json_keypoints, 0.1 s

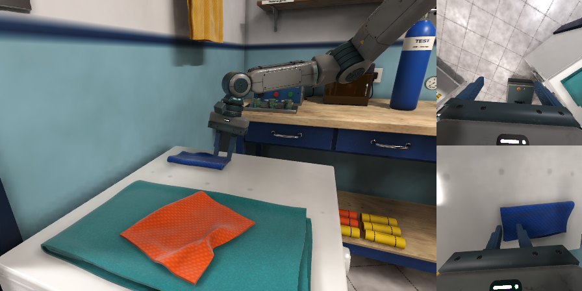R 504 -581 887, 21 0 -98, 71 -69 15, 31. L 725 239 1109, 0 0 -100, 0 -100 0, 110. Camera 787 48 1167, -37 -86 -34, -92 40 -2
{"right": {"points": [478.8, -581.3, 1004.1, 486.2, -563.2, 882.9, 522.6, -598.5, 890.8]}, "left": {"points": [725.3, 238.9, 1228.6, 725.3, 174.1, 1108.5, 725.2, 304.1, 1108.8]}}

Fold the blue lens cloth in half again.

{"right": {"points": [479.3, -580.5, 987.1, 486.9, -562.7, 866.0, 523.3, -598.0, 873.9]}, "left": {"points": [724.9, 238.8, 1228.9, 725.0, 173.9, 1108.8, 724.9, 303.9, 1109.0]}}
